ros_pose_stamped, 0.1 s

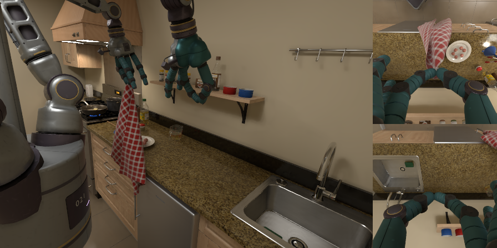R 595 143 539, 29 30 -91, -71 70 0, 0, tips 0 -16 231, 37 145 221, 0 9 234, -37 145 221. L 205 533 543, 17 17 -97, -71 71 0, 0, tips 0 18 231, 37 -125 232, 0 -8 234, -37 -124 232. Camera 541 -620 669, 2 95 -31, 100 0 7
right_pose: {position: {x: 0.5950, y: 0.1427, z: 0.5391}, orientation: {x: -0.378, y: 0.901, z: 0.084, w: 0.195}}
right_gripper: {position: 0.0000}
right_thumb: {thumb_x: 0.0000, thumb_y: -0.0159, thumb_z: 0.2312}
right_index: {index_x: 0.0368, index_y: 0.1445, index_z: 0.2213}
right_middle: {middle_x: 0.0000, middle_y: 0.0093, middle_z: 0.2342}
right_ring: {ring_x: -0.0368, ring_y: 0.1449, ring_z: 0.2211}
left_pose: {position: {x: 0.2047, y: 0.5328, z: 0.5430}, orientation: {x: -0.379, y: 0.918, z: 0.047, w: 0.110}}
left_gripper: {position: 0.0000}
left_thumb: {thumb_x: 0.0000, thumb_y: 0.0183, thumb_z: 0.2310}
left_index: {index_x: 0.0368, index_y: -0.1245, index_z: 0.2321}
left_middle: {middle_x: 0.0000, middle_y: -0.0079, middle_z: 0.2337}
left_ring: {ring_x: -0.0368, ring_y: -0.1244, ring_z: 0.2322}

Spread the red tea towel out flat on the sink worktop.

right_thumb: {thumb_x: 0.0000, thumb_y: -0.0142, thumb_z: 0.2311}
right_index: {index_x: 0.0369, index_y: 0.1444, index_z: 0.2215}
right_middle: {middle_x: 0.0000, middle_y: 0.0069, middle_z: 0.2331}
right_ring: {ring_x: -0.0369, ring_y: 0.1445, ring_z: 0.2215}
left_pose: {position: {x: 0.2046, y: 0.5327, z: 0.5432}, orientation: {x: -0.379, y: 0.918, z: 0.047, w: 0.110}}
left_thumb: {thumb_x: 0.0000, thumb_y: 0.0097, thumb_z: 0.2274}
left_index: {index_x: 0.0369, index_y: -0.1252, index_z: 0.2313}
left_middle: {middle_x: 0.0000, middle_y: 0.0069, middle_z: 0.2268}
left_ring: {ring_x: -0.0369, ring_y: -0.1250, ring_z: 0.2314}
